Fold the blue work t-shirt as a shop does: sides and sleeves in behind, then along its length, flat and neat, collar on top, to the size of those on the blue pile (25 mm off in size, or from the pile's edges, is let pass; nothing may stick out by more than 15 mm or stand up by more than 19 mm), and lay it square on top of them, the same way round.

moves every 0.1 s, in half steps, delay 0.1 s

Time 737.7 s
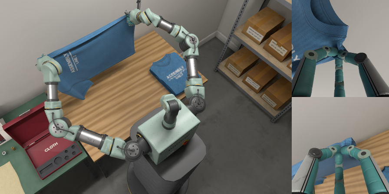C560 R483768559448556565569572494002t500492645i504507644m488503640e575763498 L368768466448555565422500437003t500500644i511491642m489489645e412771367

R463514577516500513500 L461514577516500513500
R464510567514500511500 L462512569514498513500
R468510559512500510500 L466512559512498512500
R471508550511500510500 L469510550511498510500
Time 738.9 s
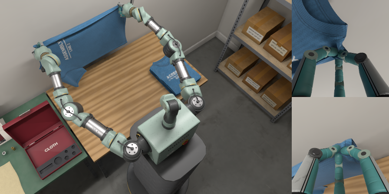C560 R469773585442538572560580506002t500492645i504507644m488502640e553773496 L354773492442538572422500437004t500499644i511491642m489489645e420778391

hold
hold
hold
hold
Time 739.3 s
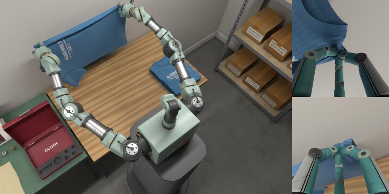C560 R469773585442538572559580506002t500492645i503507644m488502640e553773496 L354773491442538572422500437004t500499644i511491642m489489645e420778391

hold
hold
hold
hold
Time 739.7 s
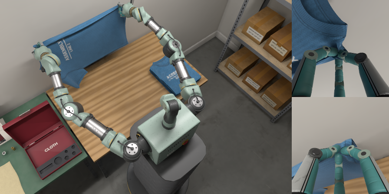C560 R469773585442538572559580506002t500492645i504507644m488502640e553773496 L354773491442538572422500437004t500499644i511491642m489489645e420778391

hold
hold
hold
hold
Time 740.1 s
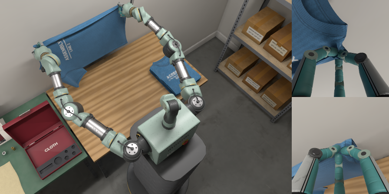C560 R469773585442538572559580506002t500492645i503507644m488502640e553773496 L354773491442538572422500437004t500499644i511491642m489489645e420778391

hold
hold
hold
hold
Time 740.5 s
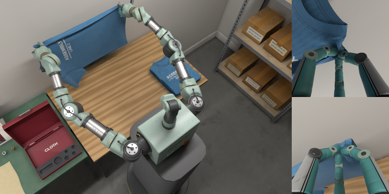C560 R469773585442538572559580506002t500492645i503507644m488502640e553773496 L354773491442538572422500437004t500499644i511491642m489489645e420778391

hold
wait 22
R506500491 L507498493500500500500
R508502487 L510500489
R513506482498500498500 L513506482498500498500
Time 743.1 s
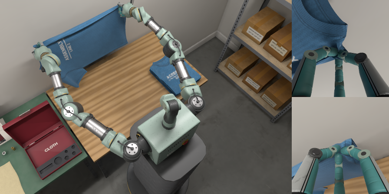C560 R469773585442538572559580506002t500492645i504507644m488502640e553773496 L354773491442538572422500437004t500499644i511491642m489489645e420778391

R520510475496500497500 L518512475497500495500
R528516468493500495500 L526518468493500495500
R533524461491500492500 L531524461491500494500
R538532454489500492500 L538532454489500492500
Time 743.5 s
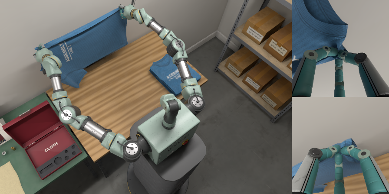C560 R472776581442541571561579504002t500492645i504507644m488502640e559774498 L357776488442541571422500437004t500499644i511491642m489489645e418779387

R543538446488500490500 L541538448488500490500e476508449
R546546441486500489500 L546546441486500487500e476510449
R551552438484500487500 L549550437484500487500e478508448
R551558436482500487500 L551556436484500487500
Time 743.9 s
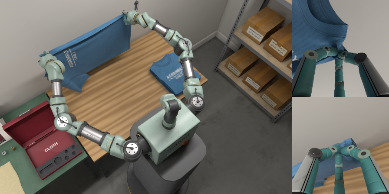C560 R479783573445548568565576499002t500492645i504507644m488502640e569775500 L363783480445548568422500437004t500499644i511491642m489489645e413781378

R551560438482500487500 L549560437482500487500
R549562437482500487500 L549562437482500485500
R549564439482500485500 L549564439482500485500
R549566439482500485500 L549566439482500485500
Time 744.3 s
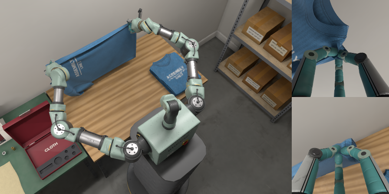C560 R487793563449558563571570492002t500492645i503507644m488502640e580777501 L371793470449559563422500437003t500500644i511491642m489489645e410783368

R548566441482500485500 L549566439482502487500
R549566439482500487500 L547568439482500485500
R549568439482500487500 L547568439484500485500
R549566439482500487500 L546566441484500485500
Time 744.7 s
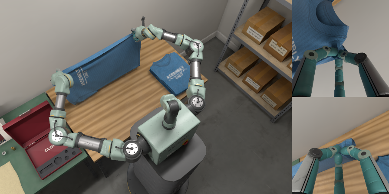C560 R495805553454568557576563486002t500492645i503507644m488502640e588779502 L379805460454568557422500437003t500500644i511492642m489489645e408786360

R548568441482500487500 L548566441484500487500
R548566441484500487500 L549566439482500487500
R548566441484500487500 L549566439482500487500
R549564439484500487500 L547566439482500487500
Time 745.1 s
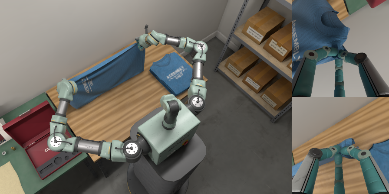C560 R502817544459576550580556480002t500492645i503507644m488502640e595782501 L387816450459576550422500437003t500500644i511492642m489489645e406789353

R549566439482500487500 L547566439484500487500
R547566439482500487500 L546566441484500487500
R546566441484500487500 L546566441484500487500e499514471
R544562444486500487500 L546564445484500487500
